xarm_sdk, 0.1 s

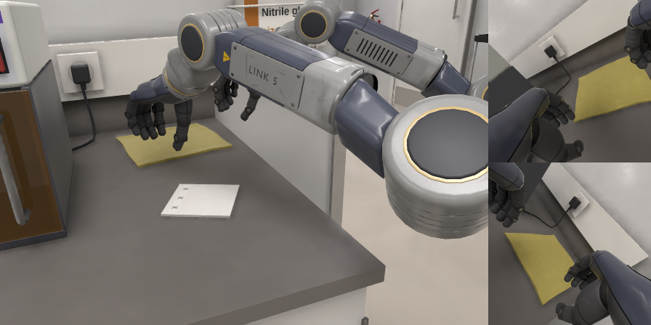R 682 -7 82, 28 -8 -96, 96 -7 28, 35, tips 15 22 124, 21 72 125, 4 71 125, -12 73 122, -27 74 109. L 728 155 73, 24 -16 -96, -91 29 -28, 35, tips 15 -22 124, 21 -71 125, 4 -72 125, -12 -73 122, -27 -74 109. Camera 333 671 277, 41 -83 -38, -91 -42 -4
right.set_servo_cartesian([682.0, -7.5, 82.0, 163.5, 3.1, 85.0])
right.set_gripper_position(307)
right.move_thumb(15.1, 21.8, 124.2)
right.move_index(21.0, 71.7, 125.2)
right.move_middle(4.1, 71.3, 125.3)
right.move_ring(-12.4, 72.7, 121.7)
right.move_little(-27.5, 74.3, 109.2)
left.set_servo_cartesian([727.7, 155.3, 72.9, -163.7, -4.5, -109.1])
left.set_gripper_position(308)
left.move_thumb(15.2, -21.7, 124.2)
left.move_index(21.0, -71.3, 125.5)
left.move_middle(4.1, -71.6, 125.3)
left.move_ring(-12.4, -72.7, 121.7)
left.move_little(-27.5, -74.3, 109.2)

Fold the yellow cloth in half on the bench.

right.set_servo_cartesian([699.9, 6.3, 72.4, 160.8, 3.9, 84.3])
right.set_gripper_position(312)
right.move_thumb(15.3, 21.3, 124.2)
right.move_index(21.0, 71.9, 125.2)
right.move_middle(4.1, 71.3, 125.4)
right.move_ring(-12.5, 72.6, 121.8)
right.move_little(-27.4, 74.7, 109.6)
left.set_servo_cartesian([771.0, 141.0, 69.1, -160.5, -4.9, -111.4])
left.set_gripper_position(313)
left.move_thumb(15.4, -21.2, 124.2)
left.move_index(20.9, -71.4, 125.5)
left.move_middle(4.1, -71.8, 125.3)
left.move_ring(-12.5, -72.6, 121.7)
left.move_little(-27.4, -74.7, 109.6)
